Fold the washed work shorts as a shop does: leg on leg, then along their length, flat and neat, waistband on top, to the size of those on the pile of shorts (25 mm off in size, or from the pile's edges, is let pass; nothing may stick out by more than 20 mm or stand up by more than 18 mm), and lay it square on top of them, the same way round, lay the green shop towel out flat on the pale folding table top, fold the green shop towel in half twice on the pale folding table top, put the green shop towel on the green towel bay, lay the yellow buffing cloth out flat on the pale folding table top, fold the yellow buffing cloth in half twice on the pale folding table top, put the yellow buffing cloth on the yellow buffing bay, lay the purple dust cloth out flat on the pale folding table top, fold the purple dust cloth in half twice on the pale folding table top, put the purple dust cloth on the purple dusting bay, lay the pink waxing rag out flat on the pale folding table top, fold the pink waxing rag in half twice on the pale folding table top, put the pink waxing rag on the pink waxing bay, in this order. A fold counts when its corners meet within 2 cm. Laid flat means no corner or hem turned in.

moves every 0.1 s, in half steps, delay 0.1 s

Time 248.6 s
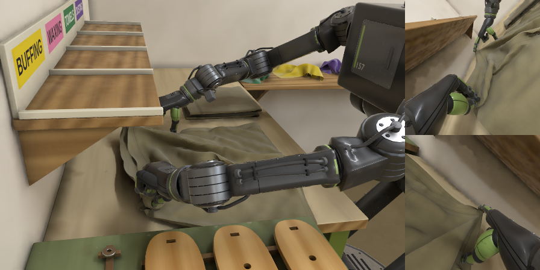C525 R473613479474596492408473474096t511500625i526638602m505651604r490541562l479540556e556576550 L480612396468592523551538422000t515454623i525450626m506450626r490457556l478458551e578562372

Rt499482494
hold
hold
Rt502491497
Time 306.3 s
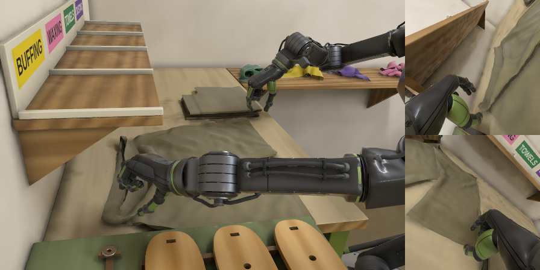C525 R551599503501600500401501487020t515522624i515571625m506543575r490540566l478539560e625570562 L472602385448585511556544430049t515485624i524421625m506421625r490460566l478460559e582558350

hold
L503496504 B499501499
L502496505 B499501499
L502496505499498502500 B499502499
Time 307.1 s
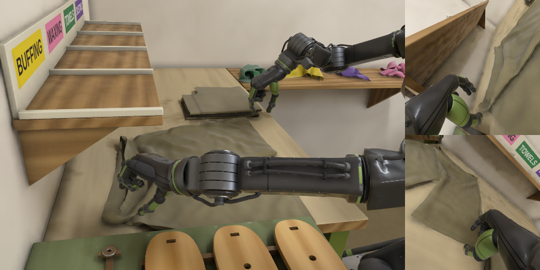C525 R553599501501600500401501488020t515522624i515571625m506543575r490540566l478539560e627570559 L472602385447584510556544430049t515485624i524421625m506421625r490460566l478460559e582558347

L502496514 B494508495
L499496515500498500500 B494509495
L500496513 B493511495
L501498512500498500500 B492512495
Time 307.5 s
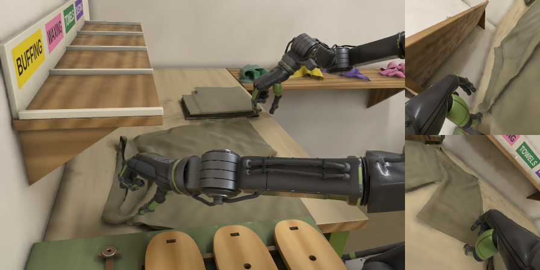C525 R555599498501600500401501489020t515522624i515571625m506543575r490540566l478539560e631570554 L472602386447584510556544430049t515485624i524421625m506421625r490460566l478460559e581558344

L500498513 B492512494
L500496513500496500500 B492512494
L500496518 B491513494
L500494518e494490504 B490514494
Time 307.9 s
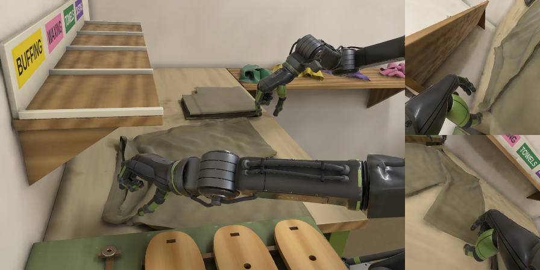C525 R557599494501600500400501490020t515522624i515571625m506543575r490540566l478539560e633570550 L472602385448585510557544430049t515485624i524421625m506421625r490460566l478460559e580557341

L501496516499498502500 B490514493
L501496512499496502500 B491514493
L501496516 B491514493
L499496517500498500500 B491513494
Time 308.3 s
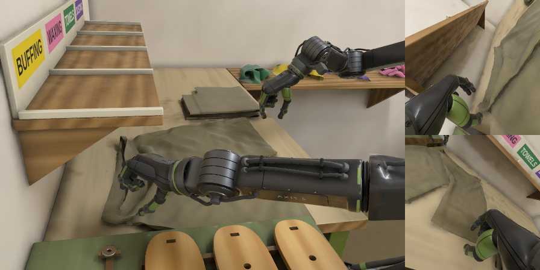C525 R560599488501600500400501493020t515522624i515571625m506543575r490540566l478539560e638570541 L472602385447584510556544430049t515485624i524421625m506421625r490460566l478460559e578555335

L500498518500498500500 B491513494
L501496516502496501500 B491513494
L502496514 B492512494
L500496513500498500500 B492511495
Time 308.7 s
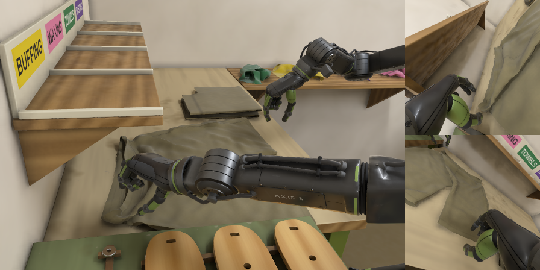C525 R562599484501600500400501494020t515522624i515571625m506543575r490540566l478539560e640570537 L472602385447584511556544430049t515485624i524421625m506421625r490460566l478460559e576554332

L502498514 B493511495
L502496514500498500500 B494510495
L502496510 B494508496
L502496510 B495507496
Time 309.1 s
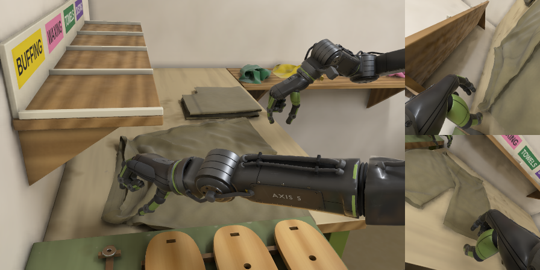C525 R564599480501600500400501496020t515522624i515571625m506543575r490540566l478539560e643570531 L472602386447584511556544430049t515485624i524421625m506421625r490460566l478460559e574552328

L503496508 B496506497
L501494507500498500500 B496505498
L502496505 B497504498
B499503498
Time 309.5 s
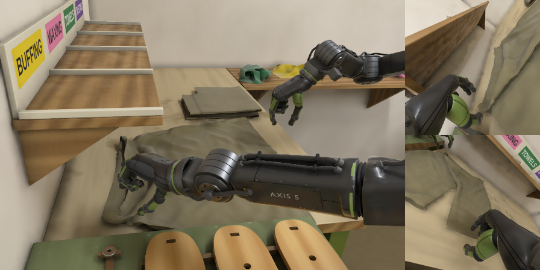C525 R565599478501600500400501497020t515522624i515571625m506543575r490540566l478539560e645570529 L472602385448585511556544430049t515485624i524421625m506421625r490460566l478460559e573551327

hold
hold
hold
hold
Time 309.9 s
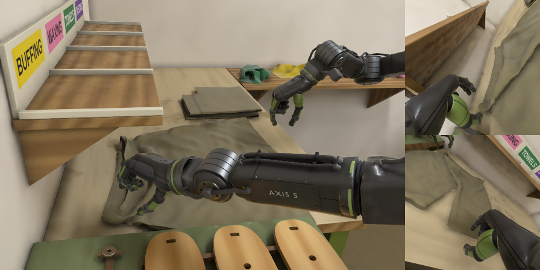C525 R565599477501600500400501497020t515522624i515571625m506543575r490540566l478539560e645570528 L472602386448585511556544430049t515485624i524421625m506421625r490460566l478460559e573551327

hold
hold
hold
hold
R503498484500494500500t500505500i499496500
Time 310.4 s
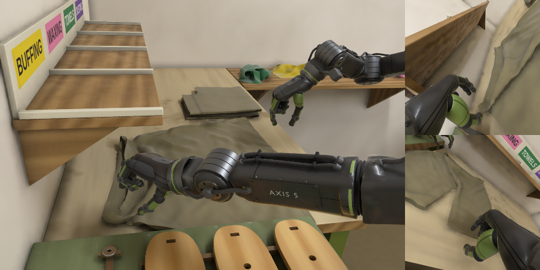C525 R565599477501600500400501497020t515522624i515571625m506543575r490540566l478539560e645570528 L472602386448585511556544430049t515485624i524421625m506421625r490460566l478460559e573551327

R504498462500488500500
R505496443500482500500t500505500i500496500
R504496431500476500500t500501500i501500500
R501496417499472502500t501504499i501495499m500500499r500500499l500500499
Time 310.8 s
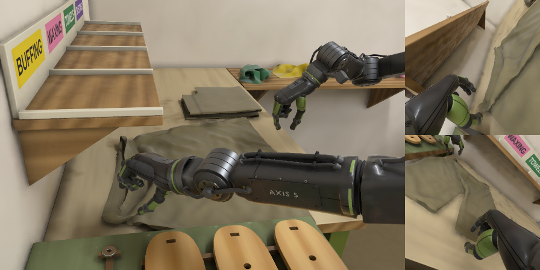C525 R565599468501600500401501487013t515527624i515568625m506543574r490540566l478539560e642571525 L472602386448585511556544430049t515485624i524421625m506421625r490460566l478460559e573551327

R501496408499470502500t500502500i500497500m500501500r500500501l501500500
R499498407500468500500t500503500i500497500m500500499r500500499
R497500412500468500500t500507499i500495499m500500497r500500498l500500498
R496498414499470502500t500501500i500499500m500500501r499500500l500500501
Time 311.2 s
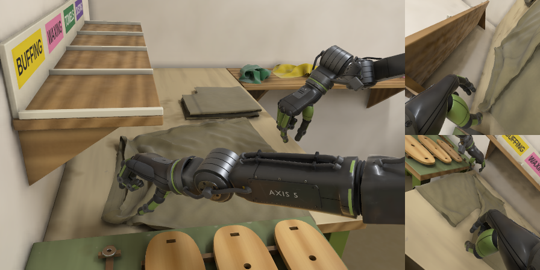C525 R565599449501600500407501464009t515530624i516565625m506544574r490540565l479539559e633572517 L472602386448585511556544430049t515485624i524421625m506421625r490460566l478460559e573551327

R495496412499470502500t500497501i500501501r500500501l500500501
R495498403499468502500i499503501m500500502e456490442
R493502397499468502500
R492506395498468499500t500499500
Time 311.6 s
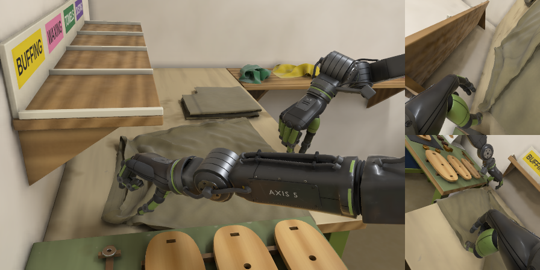C525 R563599428500600500417500444010t515529625i515565626m506543574r490540566l479539560e624571506 L472602386448585511556544430049t515485624i524421625m506421625r490460566l478460559e573550327

R493512393498468499500e454470432
R492518404499470502500e456448444
R492524419499470502500e462444449
R490532440497474501500e474456457
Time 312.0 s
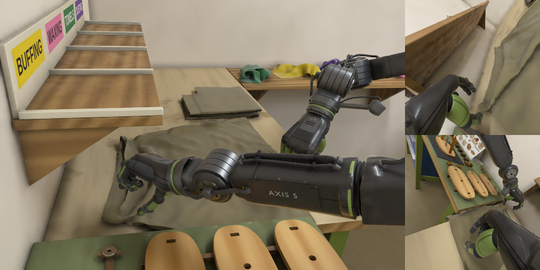C525 R561602406501600501433501426011t515528625i515565625m506543574r490540566l479539560e615564492 L472602385448585511556544430049t515485624i524421625m506421625r490460566l478460559e573551327

R490542464497482501500
R491548481499488502500e496510471
R494550489499492502500
R495528496
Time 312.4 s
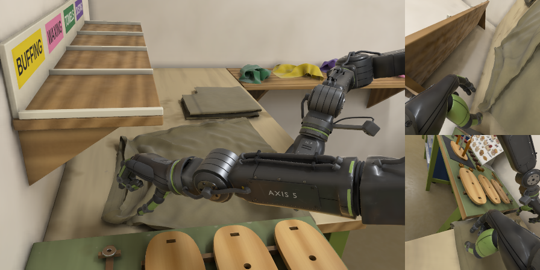C525 R558612398500600500443501418011t515528625i515565625m506543574r490540566l479539560e611560484 L472602386448585511556544430049t515485624i524421625m506421625r490460566l478460559e573550327

hold
R504498502500500500500
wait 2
R502500501
hold
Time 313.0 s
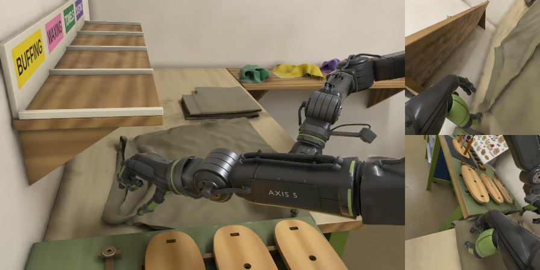C525 R558615398500600500444500417011t515528625i515565625m506543574r490540566l479539560e612562482 L472602386448585511556544430049t515485624i524421625m506421625r490460566l478460559e573551327

R502500501
R504500502
R504502502
hold
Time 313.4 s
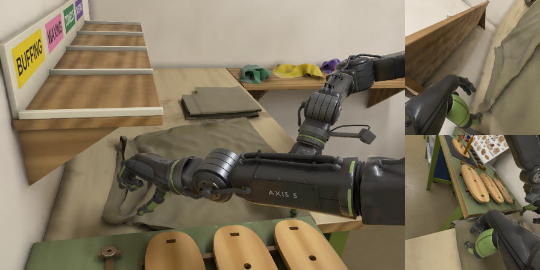C525 R558615398500600500444500417011t515528625i515565625m506543574r490540566l479539560e612562482 L472602386448585511556544430049t515485624i524421625m506421625r490460566l478460559e573551327

R502502501
R503502504
R503502512
R503502521
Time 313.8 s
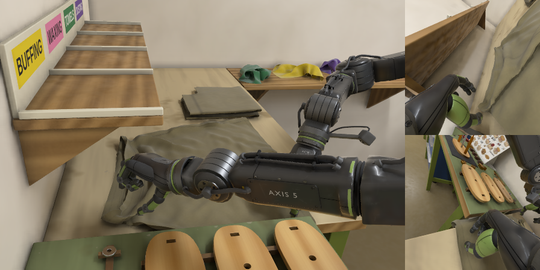C525 R558616398500600500444500417011t515528625i515565625m506543574r490540566l479539560e612563482 L472602386448585511556544430049t515485624i524421625m506421625r490460566l478460559e573551327

R501500527
R502500529t499499500i500499500
R502502529
R503500528t499498500
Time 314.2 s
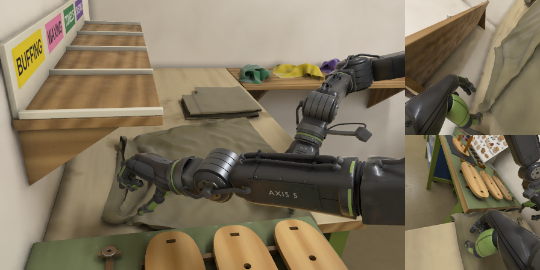C525 R558616403500600500444500417009t515530624i515565625m506543574r490540566l479539560e613563487 L472602386448585511556544430049t515485624i524421625m506421625r490460566l478460559e573551327

R503500528
R503500528t499497500
R502500529
R502500529
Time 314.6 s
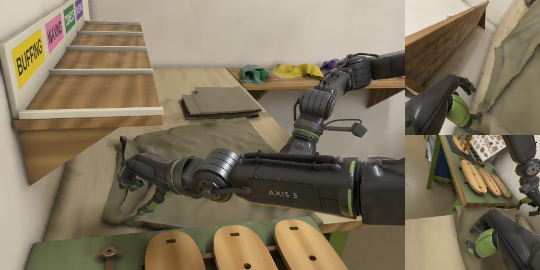C525 R558616408500600500444500417010t515529624i515565626m506543574r490540566l479539560e614563491 L472602386448585511556544430049t515485624i524421625m506421625r490460566l478460559e573551327

R502502529t500498501
R503502526t500498501
R503500517
hold
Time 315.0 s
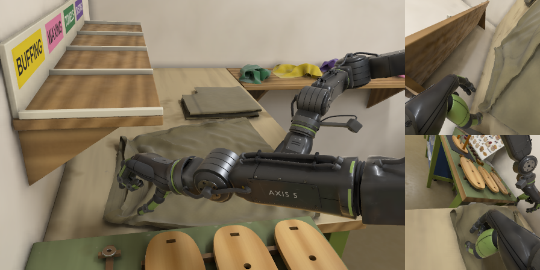C525 R557616413500600500444500417010t515529624i515565626m506543574r490540566l479539560e616564495 L472602386448585511556544430049t515485624i524421625m506421625r490460566l478460559e573551327

R503502504
hold
Rt500497501
hold
R504500502t500491500i500506499
R504490502500498500500t500485500i500512499 L501498503497500501500t500495500i500502500m500502500r500500499
R504478502500496500500t500484500i500513500 L495498502t500497500i500503500m500503500r500500501
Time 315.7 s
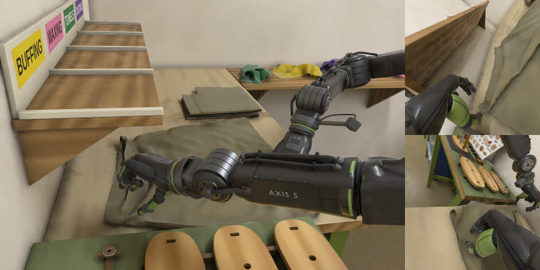C525 R558616414500600500444500417014t515526624i515567625m506543574r490540566l479539560e616563496 L472602385448585511556544430049t515485624i524421625m506421625r490460566l478460559e573551327

R504466502500494500500t501491499i500507500 L492498503495500502500t500496500i500502500m500502500r500500499
R503460499500492500500t500501500i500500501 L490500502494500504500t500501500i500499500m500499500r500500501
R504464497500490500500t500504500 L491502500493500506500t500496500i500502500m500502500r500500499
R505470494500486500500t500504500 L494506499492500503500t500501500i500501500m500501500r500500501
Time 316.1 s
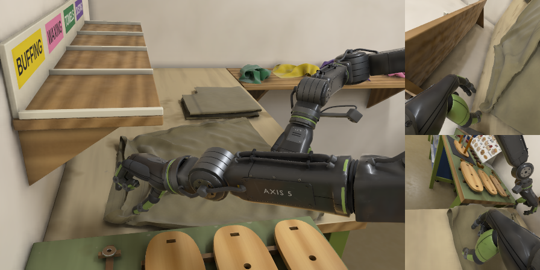C525 R558610414500600500448500415031t515514624i515577625m506543574r490540566l479539560e615561496 L469603386446584508556542428044t515482624i524423625m506423625r490460566l478460559e571551329

R509478485500480500500i500499500 L494506499493500501500
R514484475500474500500e488480479 L496506500493502501500t500502500
R521490464499470502500e486474474 L496508500493502501500
R527492457499470502500 L495506502495500502500
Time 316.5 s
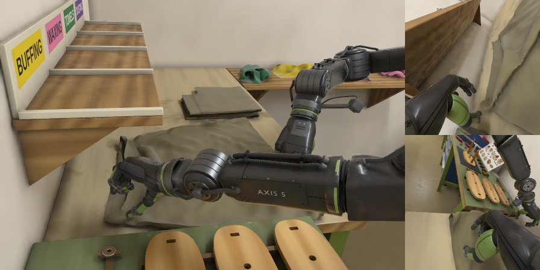C525 R559606411501600500461500408026t515518624i515575626m506543574r490540566l479539560e613558493 L467605385446584504555539426043t515482624i524424625m506424625r490460566l478460559e570553332

R531494457500470500500 L496508503496500500500
R530494463500472500500 L497508501494500499500
R523494473500474500500 L498506504494502499500
R514500484500478500500 L499506502494502499500
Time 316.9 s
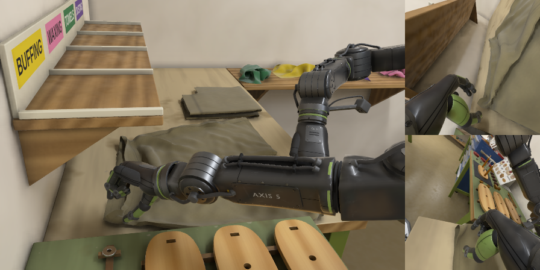C525 R565605401500600500484500401026t515518624i515575626m506543574r490540566l479539560e611556486 L465608385446584500554535424043t515482624i524424625m506424625r490460567l478460559e569554335

R509510491498486499500 L502510501492502498500
R503522495 L502514501490502498500
R501534498 L502514501489502495500
R503540499 L502514501491502496500
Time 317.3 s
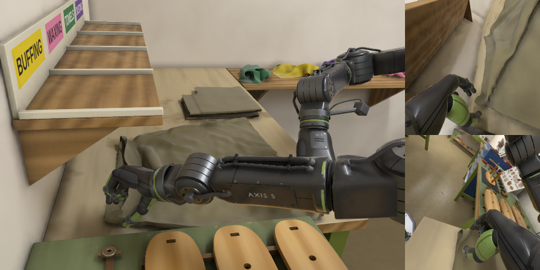C525 R566607399500600500493500400026t515518624i515575626m506543574r490540566l479539560e611558484 L464611384447585497553531421043t515482624i524424625m506424625r490460567l478460559e568555337

R504536500 L503512504493502497500
R504528500e500508491 L505510503495502497500
R502514501502500501500 L504502502
R502502501 L504498502
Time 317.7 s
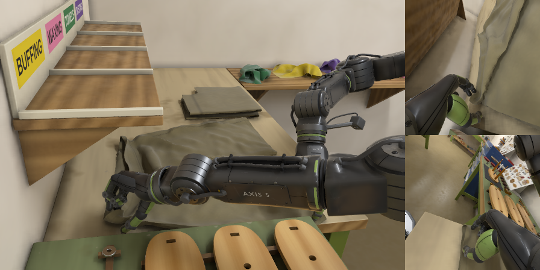C525 R566615399500600500493500400026t515518624i515575626m506543574r490540566l479539560e612562482 L464614384449586493553524419043t515482624i524424625m506424625r490460567l478460559e567556340

hold
hold
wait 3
L505494503
hold
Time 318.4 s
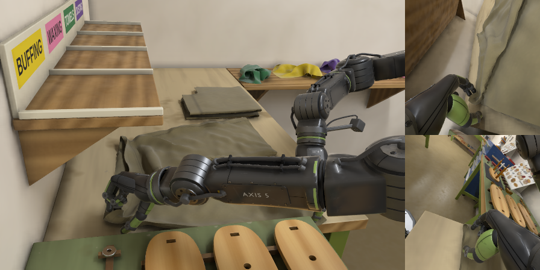C525 R566616399500600500493500400026t515518624i515575626m506543574r490540566l479539560e612562482 L464615384449586493553524419043t515482624i524424625m506424625r490460567l478460559e567556340

Rt499501501
hold
Ri499500499
Rt500506500i500494500 Lt500495500i500504500m500505500
Rt500507499i500495500 L506498501
R501500503t500507499 Li500504500m500505500
